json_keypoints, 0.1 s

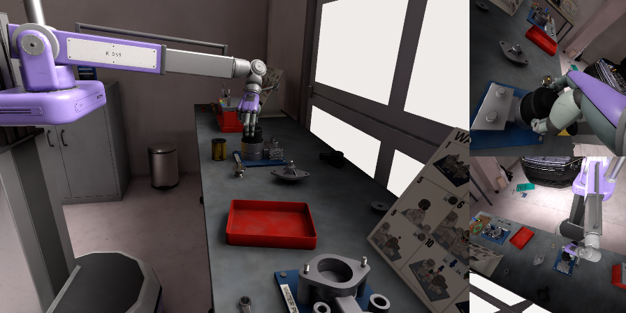R 697 85 117, 0 1 -100, -29 -96 -1, 64, tips 19 8 123, 22 87 123, 5 85 123, -8 29 69, -16 30 60. Camera 596 -965 431, 3 93 -37, 100 -3 0
{"arm": {"points": [697.2, 83.6, 237.4, 709.3, 124.7, 117.8, 685.1, 44.8, 117.1], "thumb": [18.8, 7.7, 123.1], "index": [22.4, 87.1, 122.7], "middle": [4.9, 85.3, 123.1], "ring": [-8.2, 28.8, 69.5], "little": [-16.3, 30.0, 59.7]}}

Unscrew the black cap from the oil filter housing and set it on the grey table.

{"arm": {"points": [698.3, 85.2, 236.6, 692.0, 119.1, 116.6, 705.9, 51.4, 116.7], "thumb": [17.1, 55.7, 107.0], "index": [22.3, 59.2, 120.7], "middle": [6.0, 60.1, 117.1], "ring": [-8.3, 28.0, 66.2], "little": [-16.4, 30.1, 58.6]}}
